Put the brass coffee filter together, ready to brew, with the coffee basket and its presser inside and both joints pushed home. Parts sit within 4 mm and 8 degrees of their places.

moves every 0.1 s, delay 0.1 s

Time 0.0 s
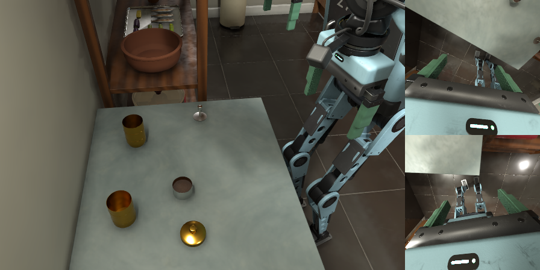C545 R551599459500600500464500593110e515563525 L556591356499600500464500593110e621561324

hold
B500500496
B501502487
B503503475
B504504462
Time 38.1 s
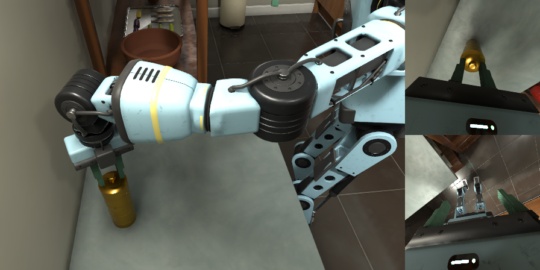C545 R556599494500600500527500596110e567563568 L452635353499600500588500547031e528575345

hold
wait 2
L502491500500500500540
L505480501500500500540
L515472504500499500540
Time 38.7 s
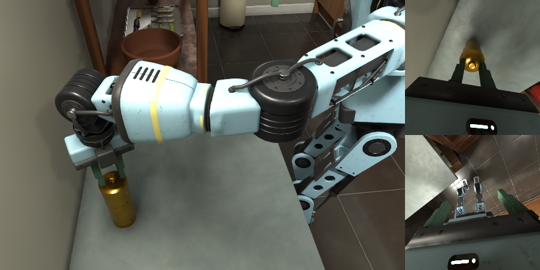C545 R556599494500600500527500596110e567563568 L452634353500600500588500547037e529575345

L527471507500500500540
L537475509500500500540
L543483512500500499530
L545490513
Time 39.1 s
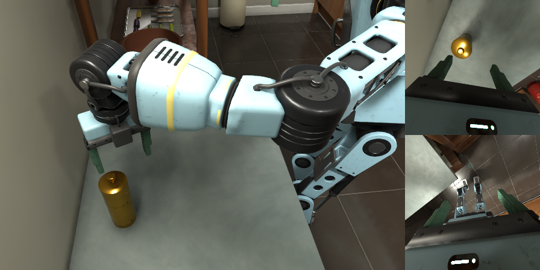C545 R556599494500600500527500596110e567563568 L465621356499600500588501548102e540571331

L543495512501500499500
L534499509
L523501506
L511501504
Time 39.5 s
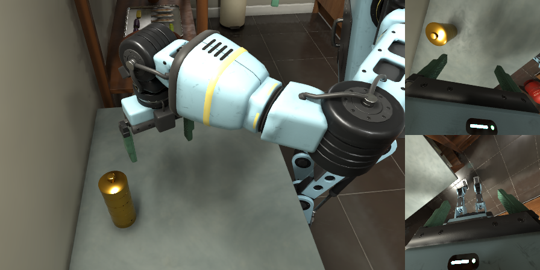C545 R556599494500600500527500596110e567563568 L481619361499600500588501548110e549570324

L503501502
hold
hold
hold
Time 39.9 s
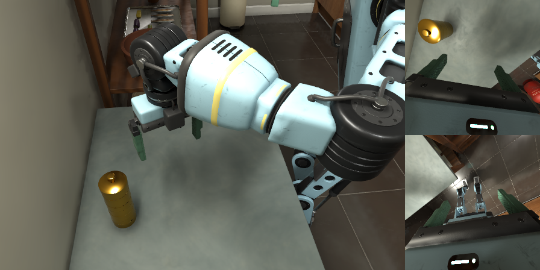C545 R556599494500600500527500596110e567563568 L483619361500600501588500548110e550570324

hold
hold
hold
hold
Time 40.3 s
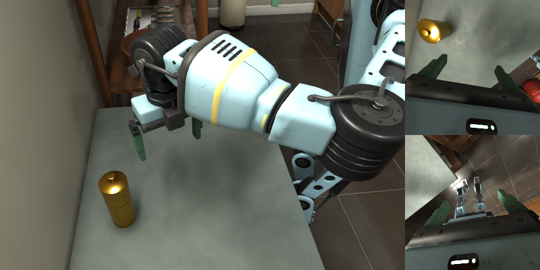C545 R556599494500600500527500596110e567563568 L483619361500600501588500548110e550570324

hold
hold
hold
hold
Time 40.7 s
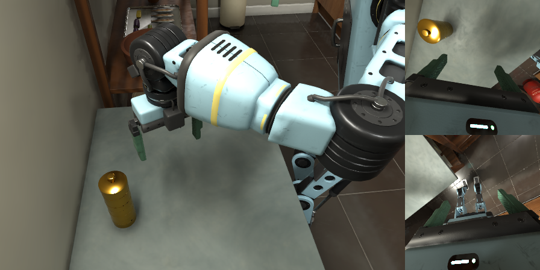C545 R556599494500600500527500596110e567563568 L483619361500600501588500548110e550570324

done
